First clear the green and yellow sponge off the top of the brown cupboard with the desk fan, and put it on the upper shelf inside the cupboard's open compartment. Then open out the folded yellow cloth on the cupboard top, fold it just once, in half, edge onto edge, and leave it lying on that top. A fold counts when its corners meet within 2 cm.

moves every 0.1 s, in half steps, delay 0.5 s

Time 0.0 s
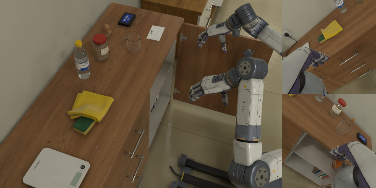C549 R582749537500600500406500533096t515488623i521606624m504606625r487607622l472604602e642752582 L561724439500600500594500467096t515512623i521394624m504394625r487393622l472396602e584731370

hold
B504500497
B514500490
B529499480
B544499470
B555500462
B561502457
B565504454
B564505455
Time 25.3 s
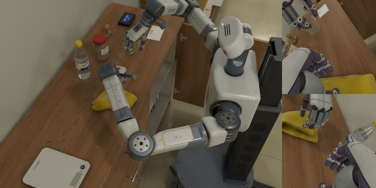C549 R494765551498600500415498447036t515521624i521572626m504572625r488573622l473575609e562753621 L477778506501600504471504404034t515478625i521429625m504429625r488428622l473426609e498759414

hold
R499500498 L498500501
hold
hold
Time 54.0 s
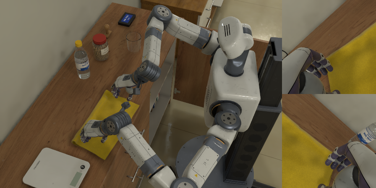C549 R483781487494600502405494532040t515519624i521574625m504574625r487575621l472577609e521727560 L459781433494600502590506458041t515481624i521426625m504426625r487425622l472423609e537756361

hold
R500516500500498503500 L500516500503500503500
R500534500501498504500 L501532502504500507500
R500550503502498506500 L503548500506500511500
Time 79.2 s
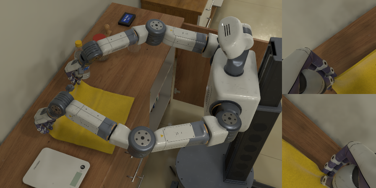C549 R424780514502600499403502524001t516535625i521551626m505550627r488547622l472549609e516739557 L406780450503600499596497472000t516451622i523445627m505461621r487453622l472451609e501750408

R586482475500502500500e521470535 L590482467500500500500
R588498474e518476532 L592496467
R588512474i498481491e516482528 L592510467
R583528478502502499500 L588526468502500499500
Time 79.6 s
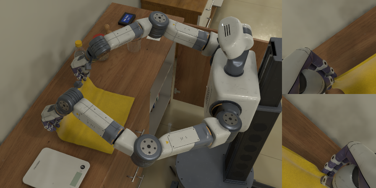C549 R436770511501600499403502525001t516535625i521551626m505550627r488547622l472549609e520732563 L418770446501600499596498472000t516451622i523445627m505461621r487453622l472451609e507747394

R580540478 L585542471
R576548479 L581548472
R571550480500500500500 L579550473500502500500e563516445
R562550484 L570550475
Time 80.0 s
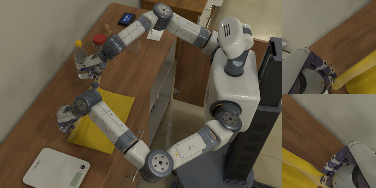C549 R452767506500600499403501526001t516535625i521551626m505550627r488547622l472549609e523727570 L436767440500600499596499472000t516451622i523445627m505461621r487453622l472451609e517748379

R551548486e497508503 L557550478
R539548488 L544550484
R532548492 L535550486
R526546494 L529548489
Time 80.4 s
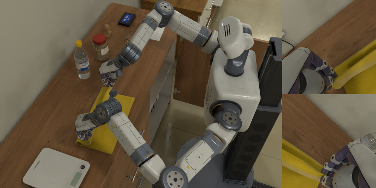C549 R469776502500600500404500527001t516535625i522551626m505550627r488547622l472549609e524728573 L454776434500600500596500472000t516451622i523445627m505461621r487453622l472451609e528753367

R520536496500502500500 L522538489
R513522497 L512524493
L505512496
hold
